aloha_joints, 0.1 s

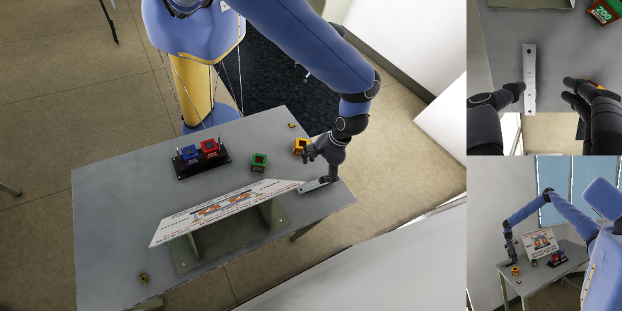R joints -51 141 25 92 -52 28 -5, 813 -487 88, -2 -1 -100, -77 64 1, 68, tips 0 -46 176, 15 45 178, -15 45 178. Torso joints 604. Base. Camera 728 -990 783, -25 48 -84, 86 50 3
[-0.892, 2.462, 0.429, 1.612, -0.900, 0.486, -0.087, 0.45, 0.000, -0.046, 0.176, 0.015, 0.045, 0.178, -0.015, 0.045, 0.178, 0.604, 0.000, 0.000, 0.000]

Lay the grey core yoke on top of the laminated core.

[-0.918, 2.456, 0.432, 1.610, -0.872, 0.456, -0.078, 0.45, 0.000, -0.047, 0.176, 0.015, 0.045, 0.178, -0.015, 0.045, 0.178, 0.604, 0.000, 0.000, 0.000]
